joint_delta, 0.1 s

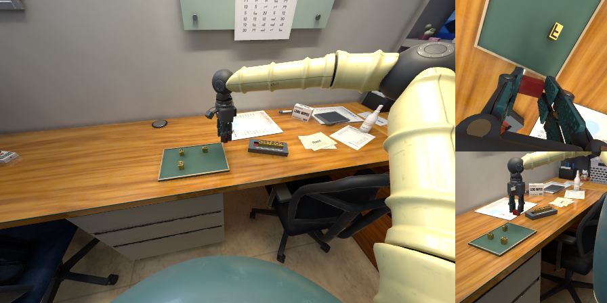R joints 117 24 71 101 113 78 -41, 703 34 103, 1 1 -100, 93 36 1, 35. Torso joints 425. Camera 134 2 511, 74 2 -67, 3 -100 0

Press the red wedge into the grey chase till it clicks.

R517557470514499499580465
